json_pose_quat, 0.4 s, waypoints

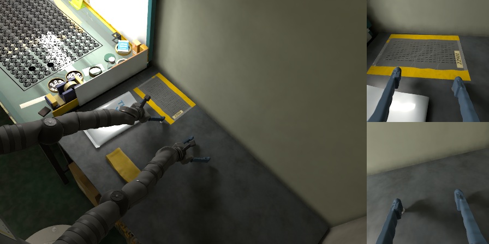R 877 -200 28, 81 -19 -55, -21 -98 3, 124. L 869 117 36, 77 7 -63, -4 -99 -16, 123. Camera 245 -434 1272, 47 27 -84, 68 -72 15
{"right": {"position": [0.877, -0.200, 0.028], "rotation": [0.064, 0.876, -0.083, 0.470], "gripper": 0.124}, "left": {"position": [0.869, 0.117, 0.036], "rotation": [0.062, -0.902, 0.051, -0.424], "gripper": 0.123}}

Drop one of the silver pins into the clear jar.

{"right": {"position": [0.842, -0.203, 0.024], "rotation": [0.082, 0.925, -0.148, 0.339]}, "left": {"position": [0.858, 0.121, 0.034], "rotation": [0.051, -0.924, 0.091, -0.368]}}
